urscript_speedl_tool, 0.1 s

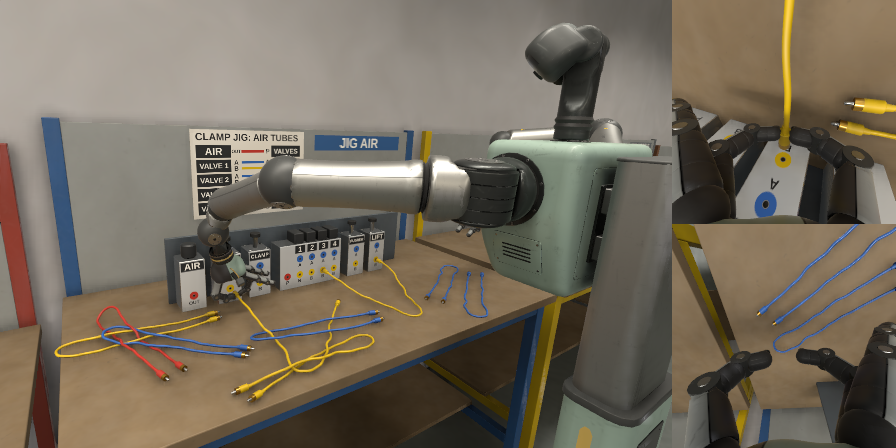R 528 341 1325, -5 100 8, -83 0 -56, 24, tips 0 -22 129, 23 100 132, 0 20 130, -23 99 132. L -262 484 1024, 16 92 36, -82 32 -48, 6, tips 0 14 127, 23 -101 131, 0 -10 129, -23 -104 128. Base. Camera 527, 1 25 97, 100 -4 0

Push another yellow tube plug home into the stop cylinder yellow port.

speedl(in_tool([-0.002, -0.004, 0.002, 0.00, 0.00, 0.00]), a=5) # right
rq_move(205) # right
set_thumb([0.000, 0.000, 0.000]) # right
set_index([0.000, 0.000, 0.000]) # right
set_middle([0.000, 0.000, 0.000]) # right
set_ring([0.000, 0.000, 0.000]) # right
speedl(in_tool([-0.022, 0.007, 0.029, 0.03, 0.00, -0.03]), a=5) # left
rq_move(255) # left
set_thumb([0.000, 0.000, 0.000]) # left
set_index([0.000, 0.000, 0.000]) # left
set_middle([0.000, 0.000, 0.000]) # left
set_ring([0.000, 0.000, 0.000]) # left
set_base([0.000, 0.000, 0.00])
